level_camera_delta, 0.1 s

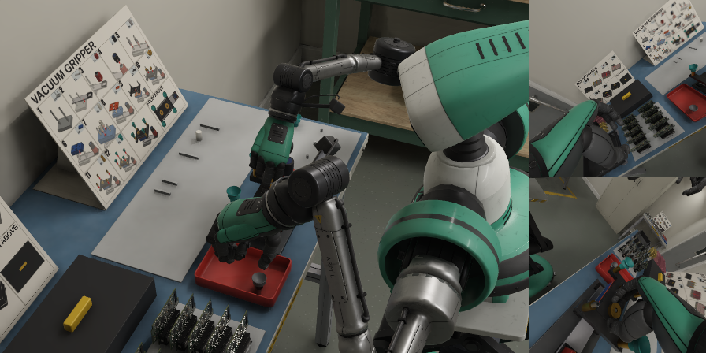R 22 1060 1180, -16 99 5, -23 1 -97, 27, tips 16 27 124, 24 70 126, 6 69 125, -10 40 62, -22 40 56. L -22 819 748, 0 100 0, 93 0 -37, 34, tips 15 -23 124, 24 -71 125, 7 -71 125, -10 -40 66, -21 -39 60. Base. Camera 1169, 0 66 75, 100 0 0

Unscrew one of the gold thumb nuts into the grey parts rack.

R501499498500553501501t500500500i500498500m500499500r500500502l500500502 L500500499500500500499t500500500i500500500m500500500r499500500l500500500 B500500500
